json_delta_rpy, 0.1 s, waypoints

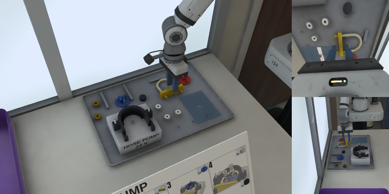R 557 -118 49, 0 7 -100, 4 -100 -7, 28. Camera 926 492 794, -26 -60 -75, -91 41 -1

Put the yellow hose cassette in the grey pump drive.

{"arm": {"position": {"x": 1.4, "y": 0.0, "z": -18.7}, "rotation": {"roll": -1.1, "pitch": 0.0, "yaw": -0.5}}}
